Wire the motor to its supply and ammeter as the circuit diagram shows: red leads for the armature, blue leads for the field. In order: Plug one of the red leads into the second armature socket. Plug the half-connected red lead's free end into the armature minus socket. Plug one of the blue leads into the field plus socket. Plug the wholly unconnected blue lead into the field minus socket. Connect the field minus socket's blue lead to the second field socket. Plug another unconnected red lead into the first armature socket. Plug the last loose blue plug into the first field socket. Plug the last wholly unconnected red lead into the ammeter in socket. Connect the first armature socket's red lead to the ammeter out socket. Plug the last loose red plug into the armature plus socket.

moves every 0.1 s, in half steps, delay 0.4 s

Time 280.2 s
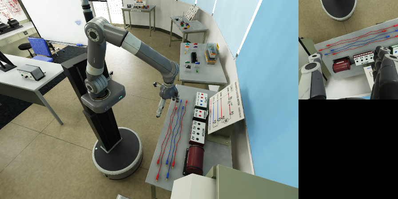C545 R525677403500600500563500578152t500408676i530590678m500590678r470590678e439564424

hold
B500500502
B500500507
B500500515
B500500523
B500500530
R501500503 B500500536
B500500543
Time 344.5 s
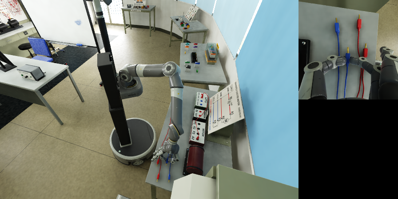C545 R526764349482593467405492530007t500482657i530601674m500513660r470603673e536641452

R516456538507504499500i500496501
R526450559518510496500e487450520
R533454571525514491500t500507496i500498501m500486492
R536460578531516489500t500509496m500484491
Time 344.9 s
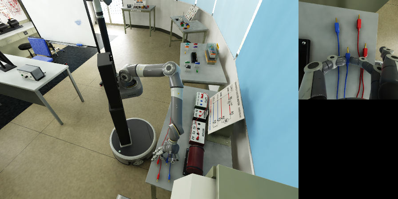C545 R527763350482593467405492530007t500482657i530599675m500513660r470605672e536640452

R540466584531516489500t500510495m500482489
R541468587531516489500t500512494m500481488
R542468592530516486500t500513493m500479486
R541470594528514485500m500478486
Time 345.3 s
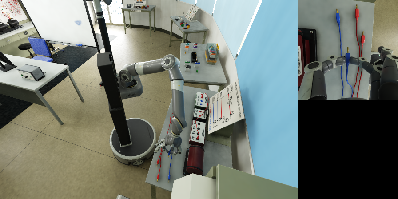C545 R532753362484596478407493536007t500482657i530595676m500513660r470605672e533630458

R542472592527512487500t500513493
R545476591525512486500
R546478589525514486500
R546476589525514486500
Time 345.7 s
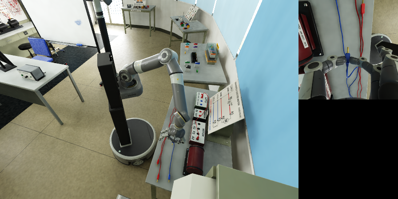C545 R541746382492600500411493545006t500483657i530594676m500512660r470605672e529620460

R550476589524512485500
R555482589523514482500
R558486589523514482500
R558488587523512482500
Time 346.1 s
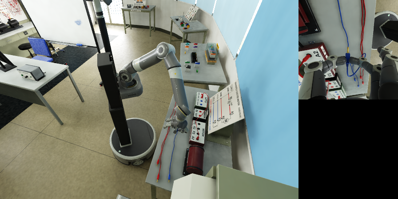C545 R551740402503598518415493553006t500483657i530594676m500512660r470605672e524611464

R561488586523512482500
R564492585521514482500
R564494585521514482500
R564496585519512481500
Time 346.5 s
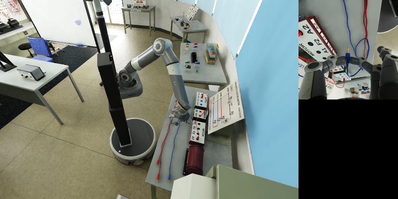C545 R563736422517593533420494560006t500483657i530594676m500512660r470605672e520606466

R565500583519514481500
R569502583519514481500
R568504581518514478500
R570504577516514477500
